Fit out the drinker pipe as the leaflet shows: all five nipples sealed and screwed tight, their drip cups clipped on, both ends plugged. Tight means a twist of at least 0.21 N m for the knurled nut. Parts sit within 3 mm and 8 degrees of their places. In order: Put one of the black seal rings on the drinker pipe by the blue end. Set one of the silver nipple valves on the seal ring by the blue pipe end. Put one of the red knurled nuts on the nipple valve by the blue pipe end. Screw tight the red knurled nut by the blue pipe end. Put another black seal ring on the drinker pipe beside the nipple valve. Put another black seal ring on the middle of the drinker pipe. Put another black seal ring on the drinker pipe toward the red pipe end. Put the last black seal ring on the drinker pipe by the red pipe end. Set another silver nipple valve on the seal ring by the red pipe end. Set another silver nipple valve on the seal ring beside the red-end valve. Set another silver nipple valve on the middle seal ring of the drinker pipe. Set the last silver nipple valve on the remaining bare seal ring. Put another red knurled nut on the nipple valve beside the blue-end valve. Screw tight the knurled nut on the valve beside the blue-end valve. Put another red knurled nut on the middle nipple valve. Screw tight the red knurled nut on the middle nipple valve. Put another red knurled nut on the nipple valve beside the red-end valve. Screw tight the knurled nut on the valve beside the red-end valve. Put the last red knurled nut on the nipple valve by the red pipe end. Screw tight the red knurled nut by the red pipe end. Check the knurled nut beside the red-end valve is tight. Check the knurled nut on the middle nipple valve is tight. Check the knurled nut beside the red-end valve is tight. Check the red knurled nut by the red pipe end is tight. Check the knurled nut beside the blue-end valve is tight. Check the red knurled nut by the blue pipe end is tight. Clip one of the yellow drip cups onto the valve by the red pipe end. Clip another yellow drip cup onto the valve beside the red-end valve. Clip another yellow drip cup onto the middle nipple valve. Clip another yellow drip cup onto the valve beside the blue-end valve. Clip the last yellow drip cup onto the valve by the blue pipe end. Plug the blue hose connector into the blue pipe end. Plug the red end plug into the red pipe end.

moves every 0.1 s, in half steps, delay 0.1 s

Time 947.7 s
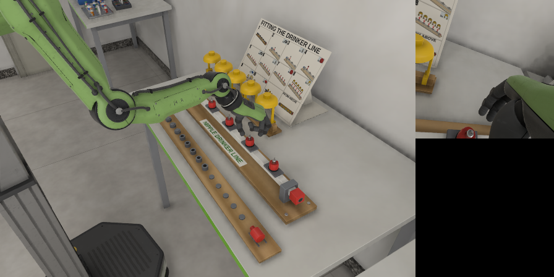C539 R529662451499600504600500506040t515520624i524574625m507574625r490540566e444604406

R545500423474492498500
R545502421474492498500
R543500424479494498500
R534504435483498499500
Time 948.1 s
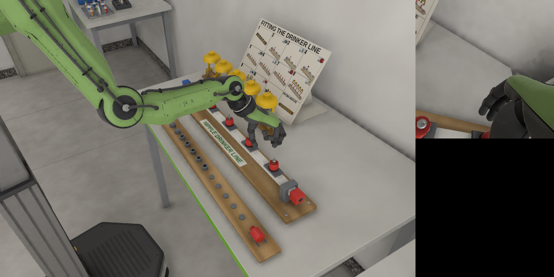C539 R538662435501599487599501511040t515519624i524575625m507575625r490540566e450601402

R525520451491498499500
R514532471
R507534487
R503528497502500499500
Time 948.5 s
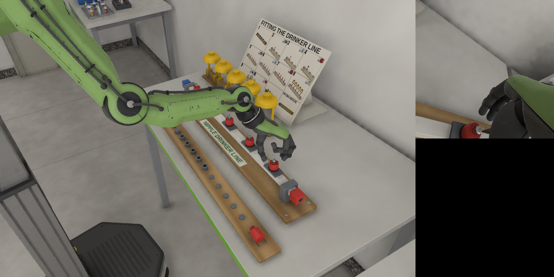C539 R542667426502598481599500512040t515519624i524575625m507575625r490540566e453598401

R500522500502500499500
R500518500502500499500
R501516502503500501500
R501514502
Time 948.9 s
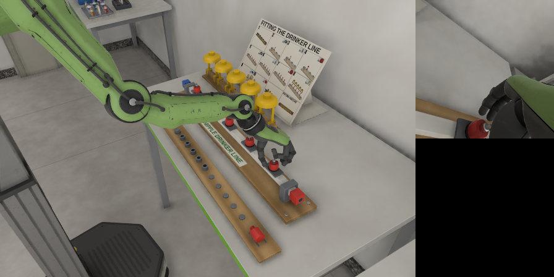C539 R543671426502599483599501512040t515519624i524575625m507575625r490540566e454598403

hold
hold
hold
hold
hold
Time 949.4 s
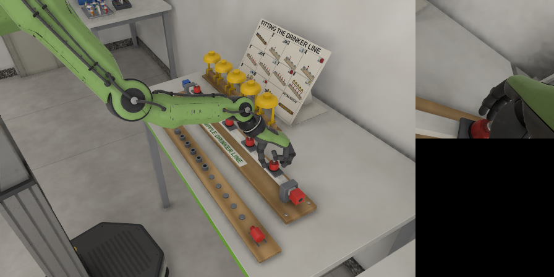C539 R543673426501599483599501512040t515519624i524575625m507575625r490540566e455598404

Rt500504500i500497500m500496500
Rt500505500i500496500m500495500
Ri500496500m500495500
Rt500504500i500496500m500495500
Rt500503500i500496500m500495500
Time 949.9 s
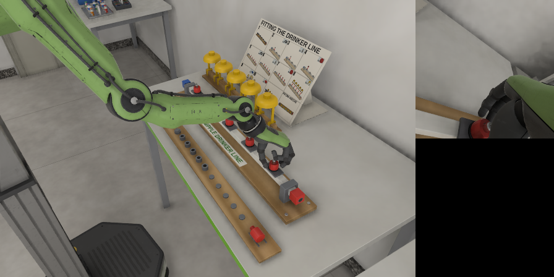C539 R543673426501599483599501512032t515524624i524571625m507570625r490540566e455598404

Rt500504500i500496500m500495500
Rt500504500i500496500m500495500
Rt500499500i500496500m500495500
Ri500496500m500500499
